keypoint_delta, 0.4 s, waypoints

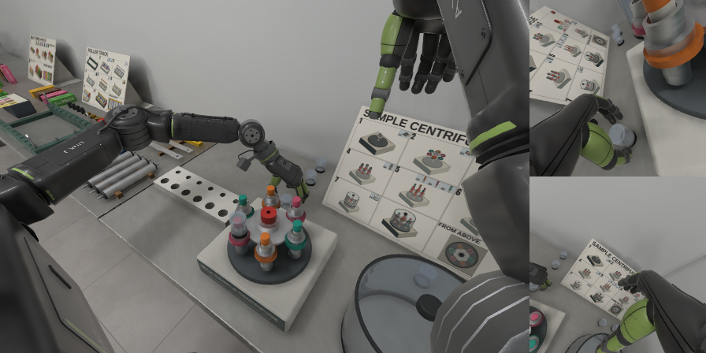R 169 128 328, 0 100 0, 67 0 74, 96, tips 15 -12 123, 21 106 124, 4 106 125, -13 107 122, -28 104 102. L 51 514 531, 0 100 0, -94 0 34, 48, tips 15 -15 124, 24 -79 126, 6 -78 125, -10 -40 66, -21 -39 59. Base. Camera 550, -2 62 78, 100 3 0

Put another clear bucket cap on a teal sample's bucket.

L500500500511500496489500504t500495500i500507500m500506500r500500500l500500500 B500500500
